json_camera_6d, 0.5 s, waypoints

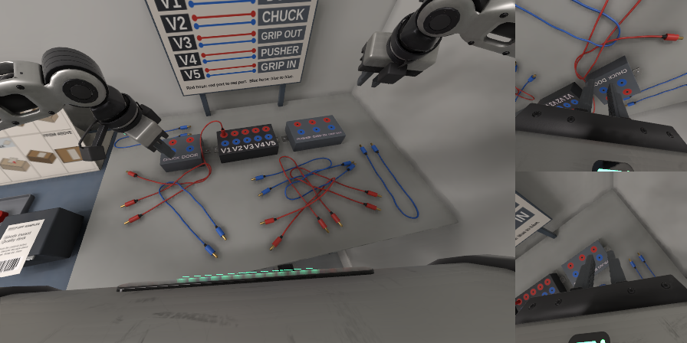R 274 -224 423, 12 -3 99, 98 17 -11, 24. L -236 -54 438, 12 38 92, -84 -46 30, 23. Base. Head -3 57. Camera 462, 0 -54 -84
{"right": {"position": [0.274, -0.224, 0.423], "rotation": [0.167, -0.985, -0.048, 0.979, 0.171, -0.111], "gripper": 0.024}, "left": {"position": [-0.236, -0.054, 0.438], "rotation": [-0.532, 0.804, -0.267, -0.839, -0.457, 0.295], "gripper": 0.023}, "base": [0.000, 0.000, 0.000], "head": [-0.059, 1.001]}

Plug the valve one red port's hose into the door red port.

{"right": {"position": [0.274, -0.224, 0.423], "rotation": [0.167, -0.985, -0.048, 0.979, 0.171, -0.111], "gripper": 0.024}, "left": {"position": [-0.278, -0.054, 0.442], "rotation": [-0.005, 0.981, -0.195, -1.000, -0.004, 0.007], "gripper": 0.023}, "base": [0.000, 0.000, 0.000], "head": [-0.057, 0.998]}
